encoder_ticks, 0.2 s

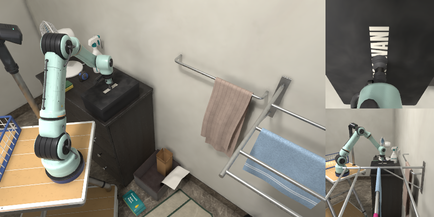R joints -76 35 1 105 0 40 18, 453 448 122, 0 0 -100, -85 52 1, 0. Camera 673 -676 1068, 7 69 -72, 99 -10 -1
1184,2448,2055,3238,2046,2504,2253,0

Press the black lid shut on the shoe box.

1182,2452,2054,3238,2044,2501,2255,0
